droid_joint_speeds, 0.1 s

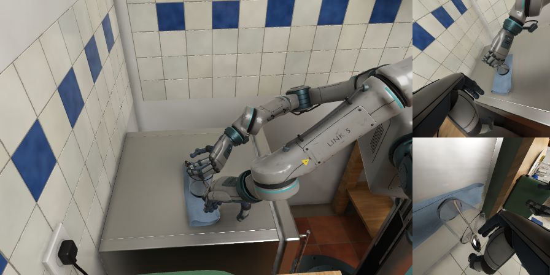R joints 58 21 116 98 -128 -57 -51, 623 109 972, 94 9 -34, -21 92 -33, 45, tips 16 16 122, 20 76 123, 7 76 123, -13 80 120, -29 78 107. L joints 169 4 -24 121 66 -40 -83, 483 293 1025, 0 1 -100, -90 44 0, 50, tips 15 -15 122, 21 -80 123, 4 -80 123, -12 -80 119, -28 -82 106. Torso joints 792. Camera 420 744 1609, 19 -76 -62, -97 -23 -2

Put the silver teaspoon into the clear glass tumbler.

[0.00, 0.00, 0.00, 0.00, 0.00, 0.00, 0.00, 0.46, 0.000, 0.000, 0.000, 0.000, 0.000, 0.000, 0.000, 0.000, 0.000, 0.000, 0.000, 0.000, 0.000, 0.000, 0.000, 0.00, 0.00, 0.00, 0.00, 0.00, 0.00, 0.00, 0.46, 0.000, 0.000, 0.000, 0.000, 0.000, 0.000, 0.000, 0.000, 0.000, 0.000, 0.000, 0.000, 0.000, 0.000, 0.000, 0.000]
